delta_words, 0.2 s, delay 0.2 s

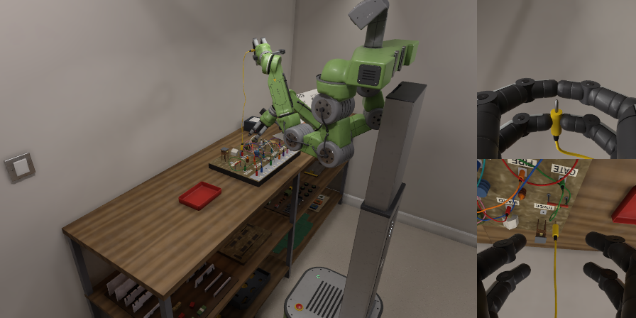R 85 668 1544, -52 82 23, -40 0 -92, 60, tips 18 -38 146, 18 38 146, -18 38 147, -18 -38 146. L 91 263 1592, -16 -9 98, 16 98 11, 0, tips 18 6 130, 18 -5 130, -18 -11 128, -18 12 129. Base. Camera 921, 0 47 89, 100 0 0

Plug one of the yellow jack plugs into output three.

R left 31 down 25 away 14 tipleft 1 close 24t500513500i500487500m500487500r500513500 L right 0t500493496i500511493m500507497r500492495 B500500500
